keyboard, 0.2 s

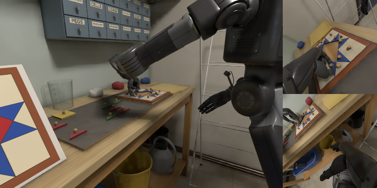R 355 314 862, -71 45 -54, -36 42 83, 96, tips 15 -12 123, 21 106 124, 4 106 125, -13 107 122, -28 104 102. L -49 261 984, 0 100 0, -70 0 -71, 11, tips 15 -28 125, 15 -65 126, 6 -44 74, -9 -40 66, -21 -39 59. Base. Camera 305, 0 26 97, 100 1 0

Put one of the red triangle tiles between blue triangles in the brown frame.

L> r2
